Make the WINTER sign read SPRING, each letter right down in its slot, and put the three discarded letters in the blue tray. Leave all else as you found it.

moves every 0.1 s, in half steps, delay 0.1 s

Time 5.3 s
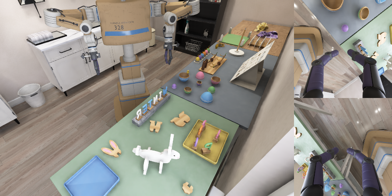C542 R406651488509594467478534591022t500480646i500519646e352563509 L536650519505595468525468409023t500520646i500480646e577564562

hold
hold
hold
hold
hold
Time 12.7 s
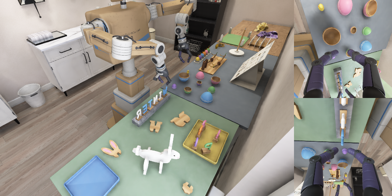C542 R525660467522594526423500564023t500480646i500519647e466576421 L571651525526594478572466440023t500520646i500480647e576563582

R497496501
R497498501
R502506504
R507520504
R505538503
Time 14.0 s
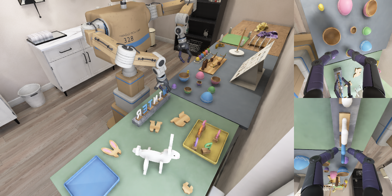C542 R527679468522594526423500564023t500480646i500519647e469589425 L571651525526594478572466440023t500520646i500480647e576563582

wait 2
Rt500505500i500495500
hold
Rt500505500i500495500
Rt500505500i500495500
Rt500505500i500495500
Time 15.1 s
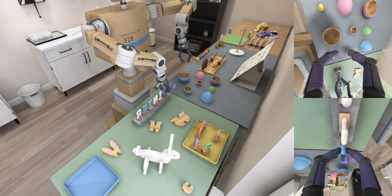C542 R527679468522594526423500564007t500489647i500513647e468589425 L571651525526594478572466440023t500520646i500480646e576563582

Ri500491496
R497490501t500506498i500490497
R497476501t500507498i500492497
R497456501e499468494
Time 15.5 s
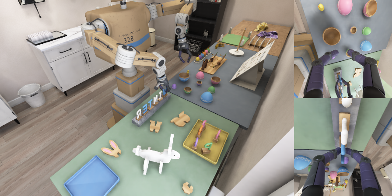C542 R527678468522594526423500564006t500489646i500511647e468587425 L571651525526594478572466440023t500520646i500480647e576563582

R496434500e503454492
R497416498502500501500
R496408500
R490410489500502500500
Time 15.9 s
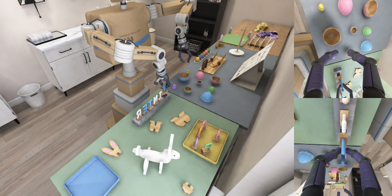C542 R526664468522594526423500564005t500490646i500511647e467577422 L571651525526594478572466440023t500520646i500480647e576563582

R477432473500506500500
R456454449502512501500
R435472419502520501500
R420488402500526500500
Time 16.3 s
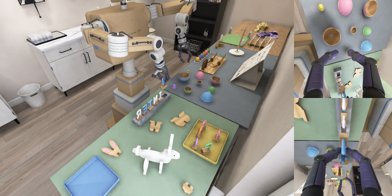C542 R521651460524594525428500569005t500490646i500511647e456571413 L571651525526594478572466440023t500520646i500480647e576563582

R414494396499530502500e396494444
R414496396501532503500e389496451
R416498397502534501500e384498463
R413500394500538500500
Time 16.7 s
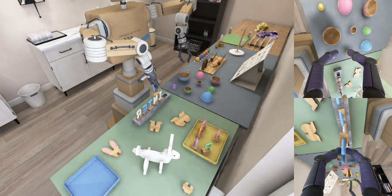C542 R503650439529594519445500583005t500490646i500511647e432570403 L571651524526594478572466440023t500520646i500480647e576563582

R413498394499540502500
R415498395499542502500
R415498395499544502500
R417498398499544502500
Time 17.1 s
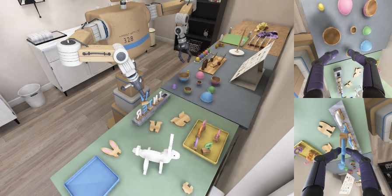C542 R486650416533594510471500596005t500490646i500511647e408572401 L570650524526594478572466440023t500520646i500480647e576563582

R415498395499546502500
R417498396500544500500
R415498395500544500500
R417496398499544502500
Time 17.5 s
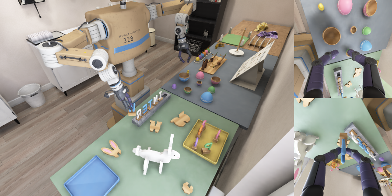C542 R468651394535594500503499600005t500490646i500511647e390574405 L570650524526594478572466440023t500520646i500480647e576563582

R417496398497544501500
R417496396497542501500
R417496396499540502500
R418496394499538502500
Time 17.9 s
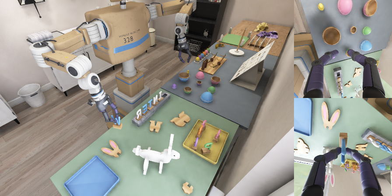C542 R451650372533594490533499594005t500490646i500511647e383576409 L570650524526594478572466440023t500520646i500480647e576563582

R418496397497536501500
R421504401497532501500e520494491 Le500500500
R426514404497528501500e533494485
R440532419496524502500
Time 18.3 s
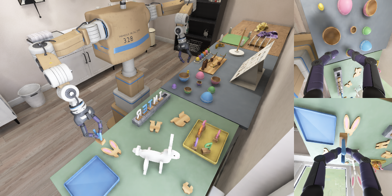C542 R434652350530594483555498584005t500490646i500511647e386575407 L570650524526594478572466440023t500520646i500480647e576563582

R457558445496520502500
R479578470497514501500
R495588490497506501500
R502582501
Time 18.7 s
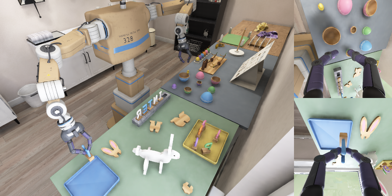C542 R425665339527594479565499576005t500490646i500511647e393580405 L570650524526594478572466440023t500520646i500480647e576563582

R504558505
R504534505
hold
hold
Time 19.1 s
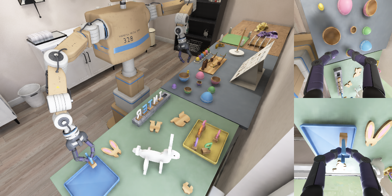C542 R425677339526594478565500576005t500490646i500511647e395585404 L570650524526594478572466440023t500520646i500480647e576563582

hold
hold
hold
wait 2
R503496507
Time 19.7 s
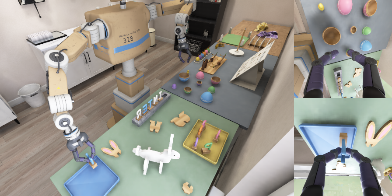C542 R425677339526594478565500576005t500490646i500511647e395585404 L570650524526594478572466440023t500520646i500480647e576563582

hold
R502494504
hold
hold
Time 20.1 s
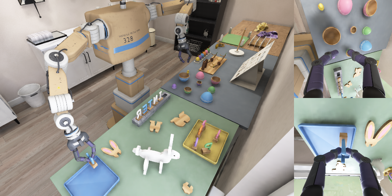C542 R426677340526594478565500576005t500490646i500511647e395585404 L570650524526594478572466440023t500520646i500480647e576563582

R500498504
R500504504501500498500
R500512504
R500518504501500498500
R500520504
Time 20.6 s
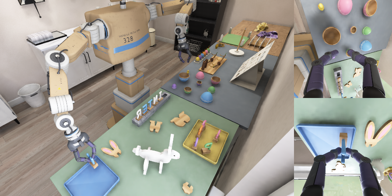C542 R426679340527594479565499576005t500490646i500511647e396586404 L570650524526594478572466440023t500520646i500480646e576563582

R499514502
R499508502
hold
R500498504
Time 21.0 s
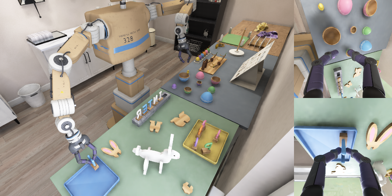C542 R426682339528594479565498576005t500490646i500511647e398588404 L570650524526594478572466440023t500520646i500480647e576563582

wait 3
Rt500504499i500493498
Rt500501499i500498499
Rt500499500i500501500
Rt500497500i500503500
Rt500495500i500505500
Rt500490500i500509500
Rt500493500i500506500
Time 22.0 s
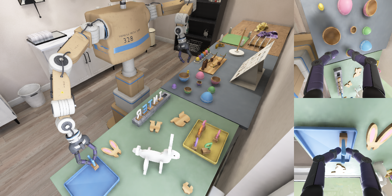C542 R426682340527594479565498576014t500485646i500515647e398588404 L570650524526594478572466440023t500520646i500480646e576563582

Ri500503500
R501492503
R501474503
R501452506
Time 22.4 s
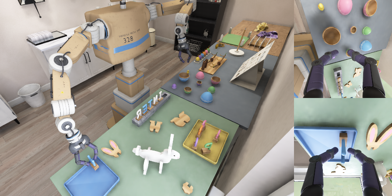C542 R426682340527594479565498576024t500479646i500520647e397587404 L570650524526594478572466440023t500520646i500480647e576563582

R505430510500496500500
R512422522501488503500
R534430547501480506500
R555452575503472507500
